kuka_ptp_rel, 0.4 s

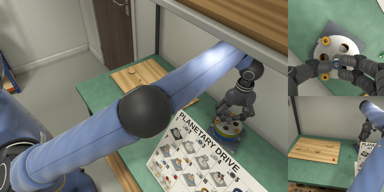R joints 138 26 -147 70 -77 48 -24, 889 -420 118, 0 0 -100, -79 61 0, 10, tips 0 -18 159, 15 14 159, -15 14 160. Torso joints 340. Base. Camera 293 -747 844, 34 62 -71, 87 -49 -2

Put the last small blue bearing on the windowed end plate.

PTP_REL {A1 -0.35, A2 0.03, A3 0.10, A4 0.02, A5 0.34, A6 -0.15, A7 -0.21}
GRIP(0.0)
